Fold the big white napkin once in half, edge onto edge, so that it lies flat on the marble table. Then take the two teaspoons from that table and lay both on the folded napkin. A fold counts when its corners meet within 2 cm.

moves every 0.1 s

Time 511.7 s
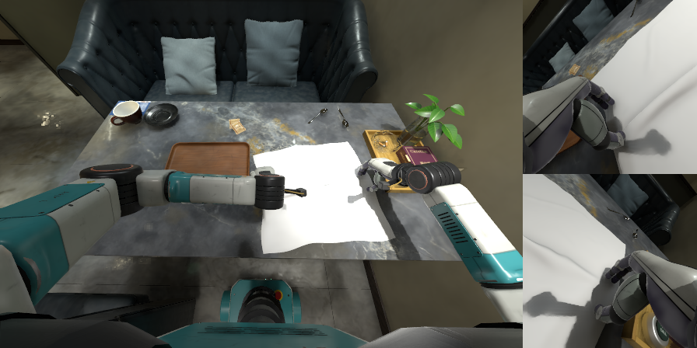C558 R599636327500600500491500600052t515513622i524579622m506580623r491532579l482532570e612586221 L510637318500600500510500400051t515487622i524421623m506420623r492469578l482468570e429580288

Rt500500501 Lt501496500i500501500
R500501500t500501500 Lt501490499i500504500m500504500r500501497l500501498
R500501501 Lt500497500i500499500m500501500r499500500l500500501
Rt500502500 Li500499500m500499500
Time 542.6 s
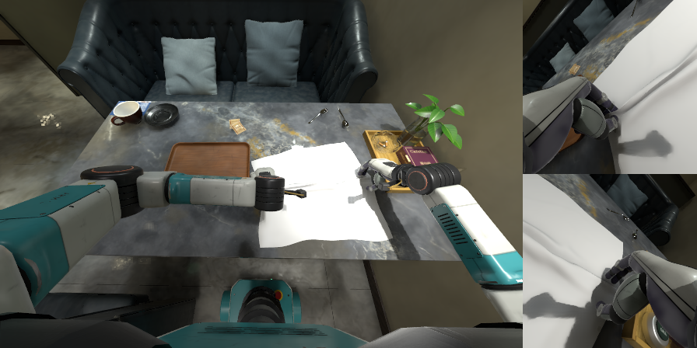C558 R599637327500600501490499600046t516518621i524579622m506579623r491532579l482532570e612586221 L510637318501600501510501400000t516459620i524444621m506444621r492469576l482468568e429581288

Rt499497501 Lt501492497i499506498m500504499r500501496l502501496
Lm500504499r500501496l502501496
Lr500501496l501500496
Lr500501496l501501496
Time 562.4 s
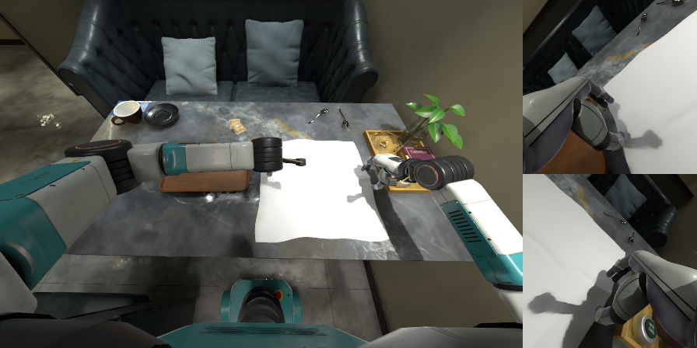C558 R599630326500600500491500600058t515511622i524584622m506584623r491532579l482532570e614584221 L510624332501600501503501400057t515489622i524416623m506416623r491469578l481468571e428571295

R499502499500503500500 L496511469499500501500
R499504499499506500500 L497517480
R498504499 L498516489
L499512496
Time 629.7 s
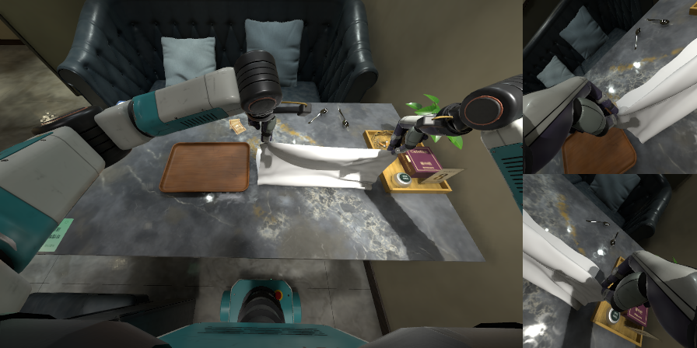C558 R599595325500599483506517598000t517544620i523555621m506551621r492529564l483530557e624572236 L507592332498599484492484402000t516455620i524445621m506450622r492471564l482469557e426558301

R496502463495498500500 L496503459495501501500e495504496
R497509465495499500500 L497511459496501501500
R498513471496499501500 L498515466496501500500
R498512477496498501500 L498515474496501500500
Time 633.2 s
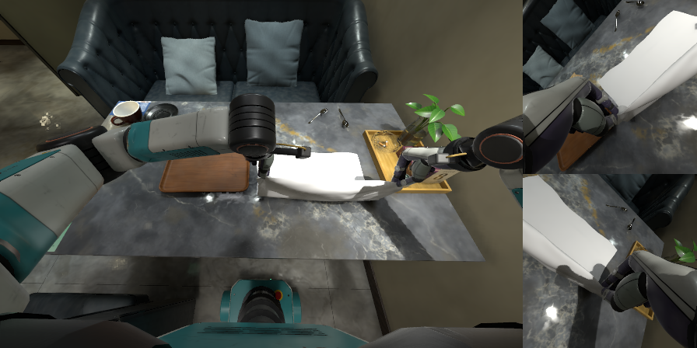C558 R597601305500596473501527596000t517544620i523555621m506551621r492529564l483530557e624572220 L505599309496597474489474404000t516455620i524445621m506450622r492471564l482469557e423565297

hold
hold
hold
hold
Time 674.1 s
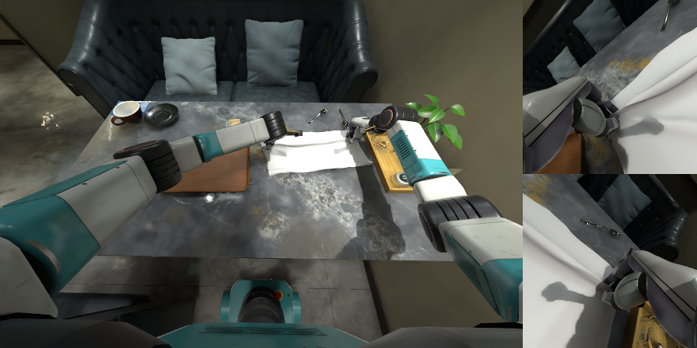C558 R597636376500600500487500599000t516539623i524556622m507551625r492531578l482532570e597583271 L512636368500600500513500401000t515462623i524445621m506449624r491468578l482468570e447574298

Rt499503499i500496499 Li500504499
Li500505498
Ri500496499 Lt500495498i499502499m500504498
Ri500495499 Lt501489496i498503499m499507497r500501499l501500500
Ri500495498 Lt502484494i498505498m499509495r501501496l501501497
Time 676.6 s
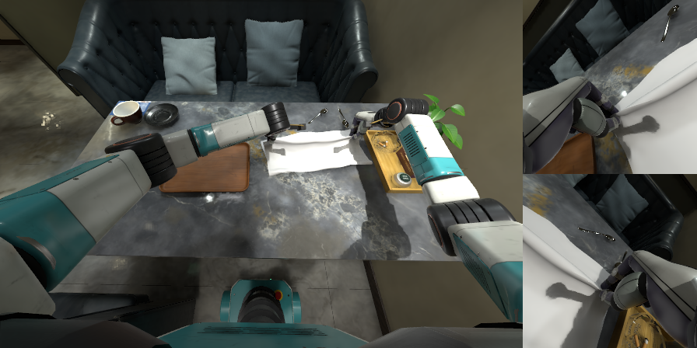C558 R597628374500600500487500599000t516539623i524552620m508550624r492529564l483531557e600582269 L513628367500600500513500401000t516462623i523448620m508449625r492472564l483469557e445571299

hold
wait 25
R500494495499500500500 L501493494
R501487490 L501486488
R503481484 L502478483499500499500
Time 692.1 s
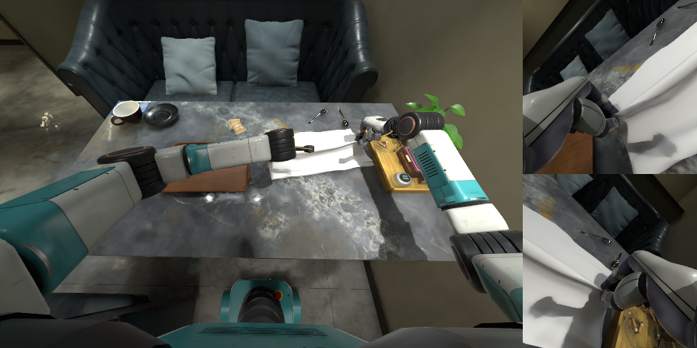C558 R599625365499599511487489598000t516539623i524552620m508550624r492529564l483531557e607585255 L515625349499599512512512401000t516462623i523448620m508449625r492472564l483469557e439576295

R500507497507500501500 L501507497507500501500e501502498
R500510497505500500500 L501509497505500501500
R500510500 L500510499
R499510505498500500500 L498511504498500499500
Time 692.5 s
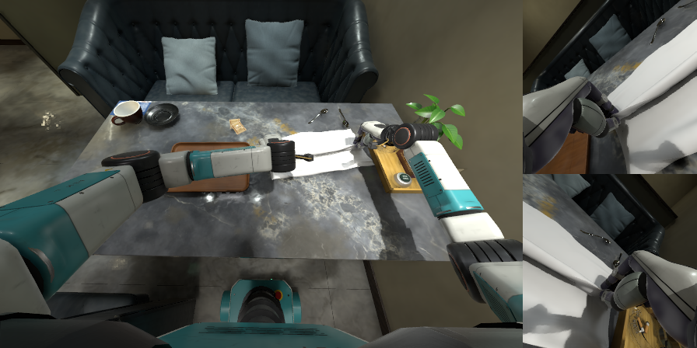C558 R599630365498599517487483598000t516539623i524552620m508550624r492529564l483531557e606587252 L516630349498599517512517402000t516462623i523448620m508449625r492472564l483469557e440577294

R499509510495500500500 L498510510495500499500
R499508511493500499500 L499508512493500499500
R499507510493500499500 L499506510493500499500
R499505507495501499500 L498505507495500499500
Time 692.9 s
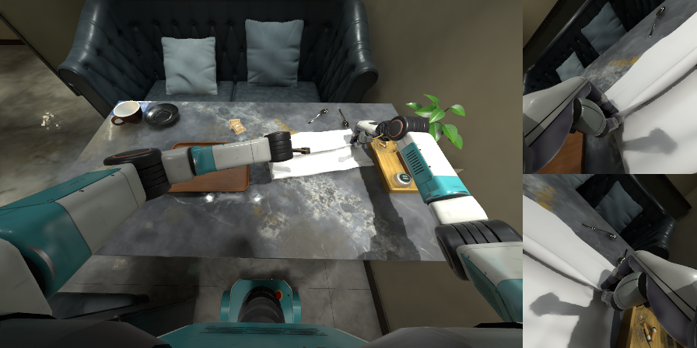C558 R599633369499600507487493599000t516539623i524552620m508550624r492529564l483531557e603586260 L515633353499600507513507401000t516462623i523448620m508449625r492472564l483469557e441577295

R499503505 L499504505
R499501503499500500500 L499501502499500500500
hold
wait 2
Rt500515494i499496499m497493496r499500500l500500502 Lt501484494i499503499m497507496r499499500l500500501
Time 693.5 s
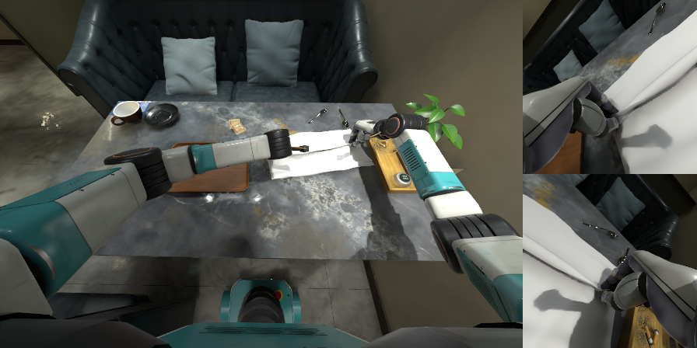C558 R598634370499600505487495599000t516539623i524552620m508550624r492529564l483531557e602585263 L515634354499600506512506401000t516462623i523448620m508449625r492472564l483469557e442577295

Rt499503497i500506501m499504498r499500503l500501504 Lt500496497i500494501m498496498r499499505l501501504
Rt499489499i501516503m500518500r499501510l500501511 Lt500510499i501484503m499483499r499497507l500500507
Rt499484499i501516502m500521499r500501508l500501508 Lt500515499i500484502m500481500r499498510l500499509
Rt499484500i499514501 Lt499516500i500486501m500484499r500499506
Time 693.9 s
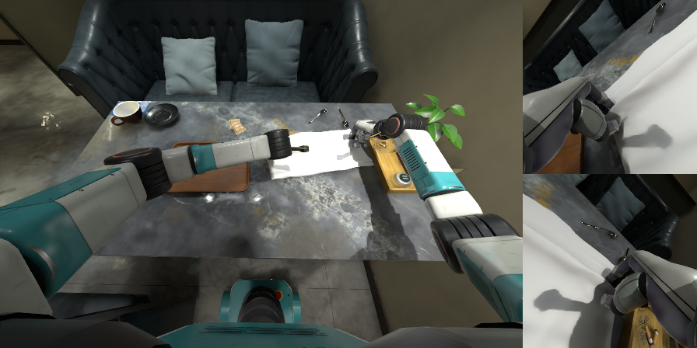C558 R598634370499600505487495599019t515531622i525565623m507565624r492530573l483531565e602585263 L515634354499600506512506401019t515469622i524435623m507435624r491469572l483470563e442577295

Rm499507499r500501503l500501502 Lt500508500i500493500r500499503l500499504
Rt500497500i499504500r500501503l500501502 Lt500503500r500499502l500499502
Rr500501503l500501502 Lr500500502l500499502
Rl500500504 Ll500499502
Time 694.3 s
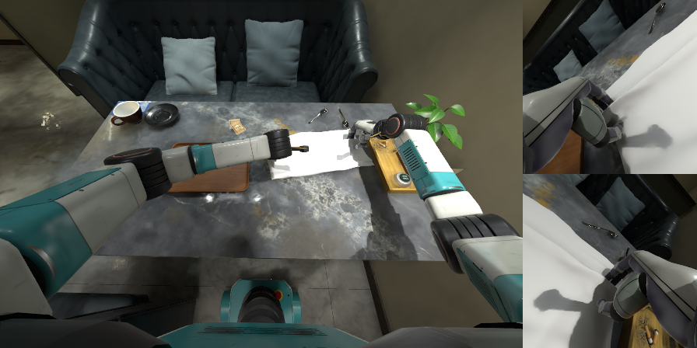C558 R598634370499600505487495599034t515523622i523572623m506572623r492531577l482532568e602585263 L515634354499600506512506401034t515477622i524428623m507428622r491469577l482468568e441577295

Rl500500504 Lr500500501l500499502
R500496500t500497500i500503500m500503500 L500497500t500502500i500497500m500497500l500499503
R500491500499499499500t500495500i500505500m500505500 L500492500499499500500t500505500i500495500m500495500l500500502
R500483498 L500484498
R501476495498498500500 L501477495498498500500l500500501e497491506
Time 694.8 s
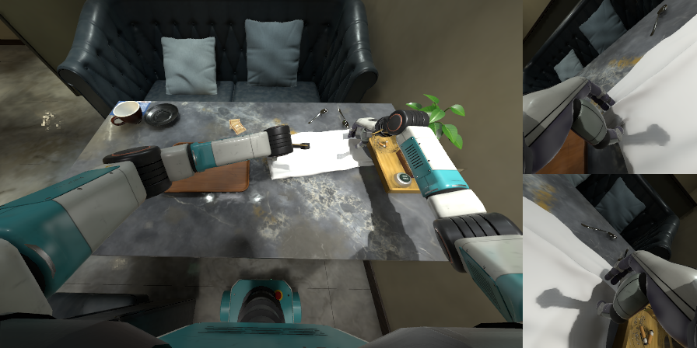C558 R598630370500600505486496599042t515519622i523576623m506577623r492531578l482532570e603584263 L515631354500600505513505401042t515481622i524424623m507423623r491468578l482468570e441576296

R505476484498498500500 L502477486498498500500
R511483469498498500500 L506482471498498500500
R513495462498498500500 L507493464498498500500
R511505467498498500500 L507505470498498500500
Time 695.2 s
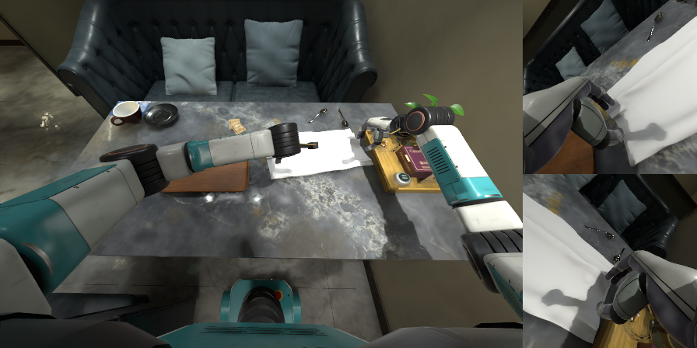C558 R602623359500600502483498599044t515518622i523577623m506577623r492531578l482532570e611582254 L517624344500600502516502401044t515482622i524423623m507423622r491468578l482468570e440576296

R506512479 L504512481
R503513491 L501513491e501504497
R500510497 L500509497
L500504499
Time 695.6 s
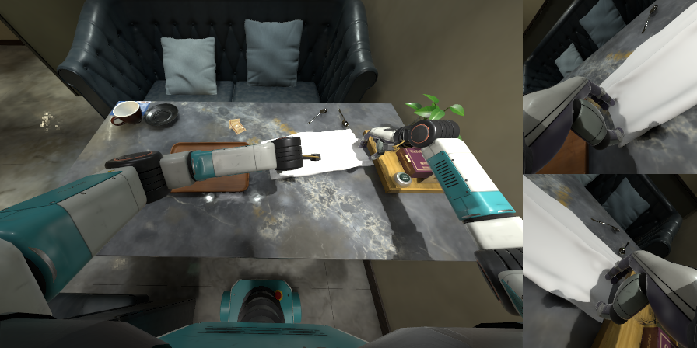C558 R604628353500600501482499598044t515518622i523577623m506577623r492531578l482532570e613582248 L518628338500600501517501402044t515482622i524423623m507423622r491468578l482468570e441578294

R501501499 L501501499
hold
hold
R500506500 L500506500
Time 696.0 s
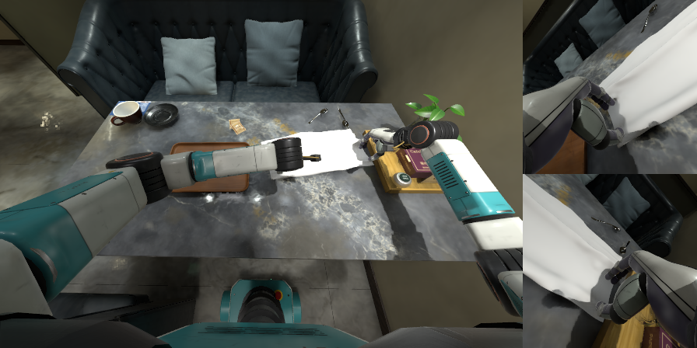C558 R604629353500600500482500598044t515518622i523577623m506577623r492531578l482532570e613582248 L518629338500600501517501402044t515482622i524423623m507423622r491468578l482468570e441578294

R500512501 L499513501
R500515501 L499515501
R500513501 L500514500
R500510500 L500510500501500500500
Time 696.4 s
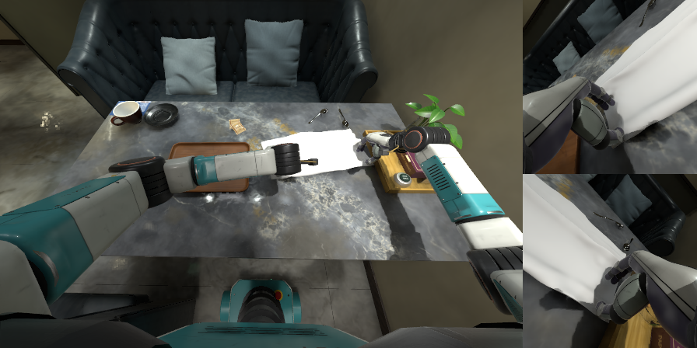C558 R604635353500600500482500598044t515518622i523577623m506577623r492531578l482532570e611584248 L518635338500600501517501401044t515482622i524423623m507423622r491468578l482468570e442580292

R500507500 L500506500
hold
hold
hold
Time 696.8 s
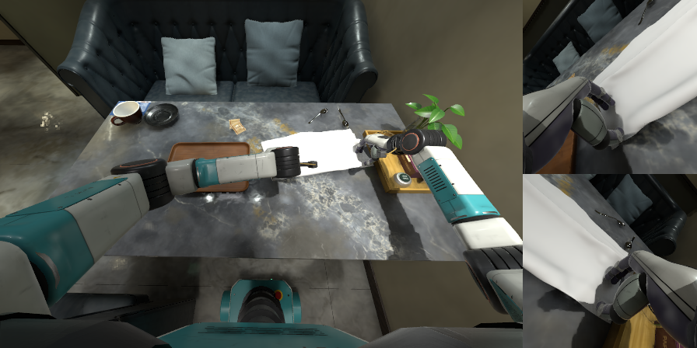C558 R604636354500600500482500598044t515518622i523577623m506577623r492531578l482532570e610585249 L518636339500600501517501402044t515482622i524423623m507423622r491468578l482468570e442581292

hold
L499500500
hold
R499500499
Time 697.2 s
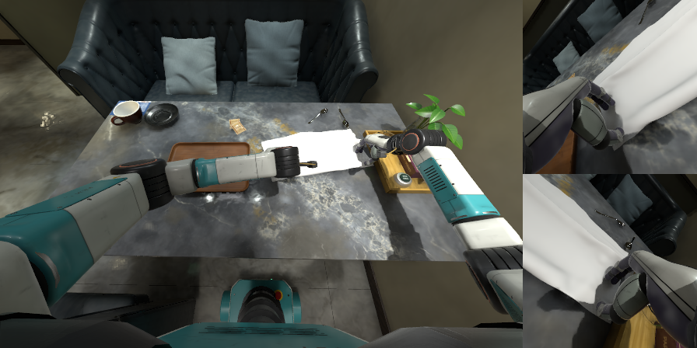C558 R604636354500600500482500598044t515518622i523577623m506577623r492531578l482532570e610584249 L518636339500600501517501402044t515482622i524423623m507423622r491468578l482468570e442581292

L500500500
hold
hold
hold
R500502500 L500501500
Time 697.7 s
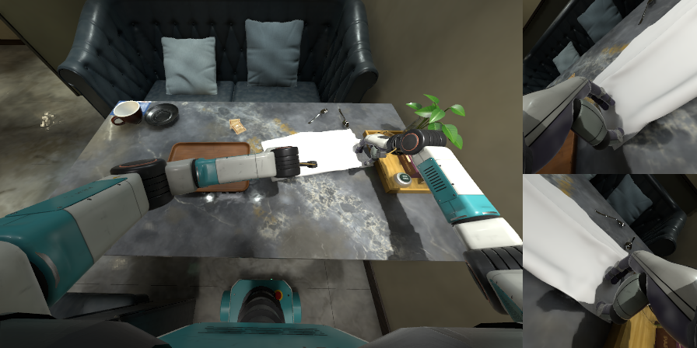C558 R604636354500600501483499598044t515518622i523577623m506577623r492531578l482532570e610585249 L518637339500600501517501401044t515482622i524423623m507423622r491468578l482468570e442581292

R500503500t500500501 L500502500t500499500
R500504500t500500501 L500503500
R500505500t500502500i500498500m500499500 L500504500t500498500i500505499m500501500
Rt500506500i500494500m500495500 Lt501494500i500508499m500504500
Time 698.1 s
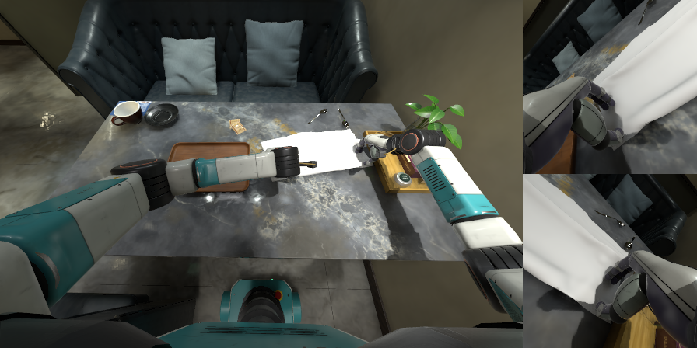C558 R604637354500600501483500598043t515518622i523576623m506576623r492531578l482532570e610585249 L518637339500600501517501401042t514482622i524426623m507423622r491468578l482468570e443581292

Rt500509500i500491500m500492500 Lt501491500i500510500m500508500
Rt500511500i500490500m500489500 Lt501489500i500509500m500510500
Rt500511500i500490499m500489500 Lt501490500i500509499m500511500
Rt500510500i500494500m500495500 L499503500t501491500i500504500m500510500
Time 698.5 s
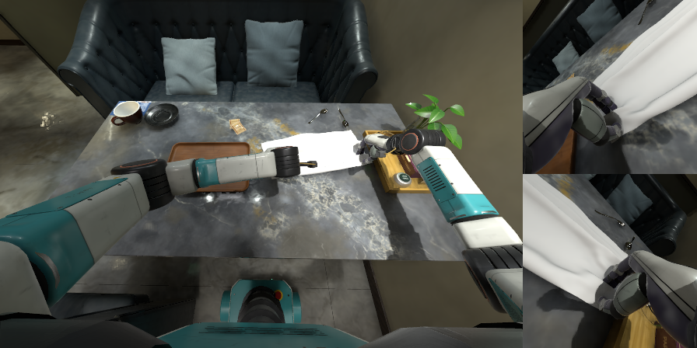C558 R604637354500600501482499598020t515529622i523564623m506564623r492531578l482532570e610585249 L518637339500600501517501401020t515471621i524438622m507435623r491468578l482468570e443581292

Rt500503500i500495499m500496500 Lt500492500i500502500m500504500
R500504499t500503500i500497500m500497500 Lt500498500i500502500m500503500
Ri500499500m500499500 L499504500t500498500
R500505499t502517494i499493499m499492497r500500498l500500499 Lt501493497i499503499m499505498r500501499
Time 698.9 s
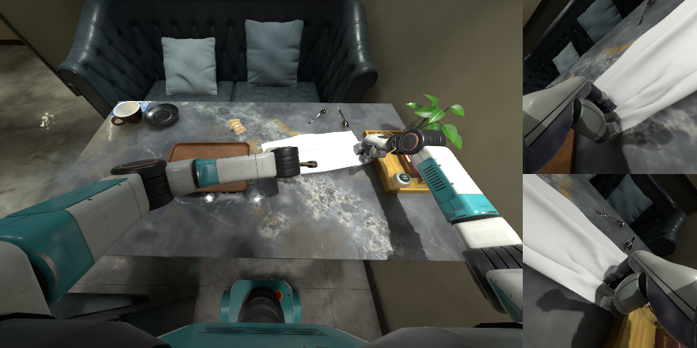C558 R604637354500600501482499598014t515532622i524561623m506562623r492531578l482532570e610585249 L518637339500600501517501401012t515467621i524440622m507439623r491468578l482468570e443581292

Rt505534483i497483495m499483492r500499496l501499497 Lt503474489i498512497m499514494r500501496l501500497
Rt507540474i496477491m498478488l502499496 Lt506462477i496521492m498521489l502501496
R500503499t504530482i497482493m499483492r500499496l502499496 Lt506465476i496521491m499519489r500501496
Rt503524487i497485494m498486494r500499496l502500496 L499503500t505470481i498519492m498517491r500501496l502501496
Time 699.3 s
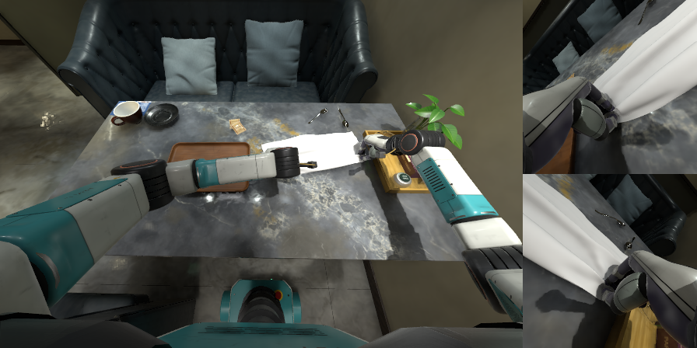C558 R604637354500600501482499598000t516543619i521558622m505556621r492530574l483531565e610585249 L518637339500600502517502401000t517456618i523443622m506446620r492469575l483469566e443581292

Rt502517492i499488496m499490496r500499496l501499496 L499504500t504476486i500516494m499513493r500501496l501501496
R501504499t502510496i502492498m501494498r500499496l501499496 Lt501479490i495514495m499512495r500501496l501501496
Rt500506498i501494498m501496499r500499496l501499496 Lt500485495i494510497m500510497r500501496l501501496
Rt499504500i500495499m500497500r500499496 Lt501491498i497508497m503506499r500501496l501500497
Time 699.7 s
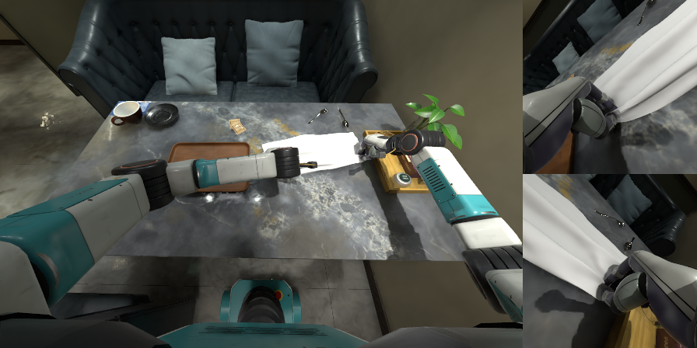C558 R604637354500600501482499598000t517541619i523557622m506556621r492529570l484530560e610585249 L518637339500600502517502401000t516455618i525443622m503448621r492471570l484470561e443581291

Rt499502500i500497499m500499500r500499496 Lt500495500i498507498m504504500r500501496l501500497
Rt499501500l500501500 Lt499498500i498505498m502503499r500501496
R500505498t499501500i500498499r499501498l500501501 Lt499499501i499504499m501502500r500500496l500499499
R500505499t499500501i500499500m500500501r499501500l500501504 Lt498501501m500501500r500499498l500499501
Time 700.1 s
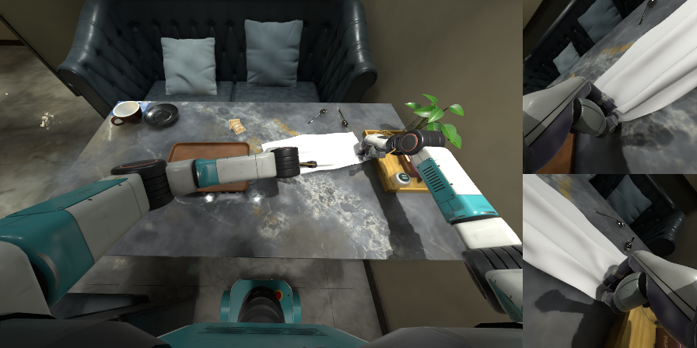C558 R604637354500600501482499598001t517540620i524557622m506556622r492529568l484530559e610585249 L518637339500600502517502402000t518456620i524443622m506447622r492472566l484470558e443581292

Rt499499501r499501502l500501505 L500505499t498502501i499503499r500499500l500499504
Rt499502500i499498500m500499500r500501503l500501505 L499505499t498499500i499504499m500502499r499499502l500499505
R500504500t500507498i499495499m500496499r500501500l500501503 Lt499494498i498506498m500504498r499500501l500500503
R500504499498500501500t500511496i499493498m500495498r500500496l500500499 L499504499t499491497i498508498m500506498r500500497l501500500
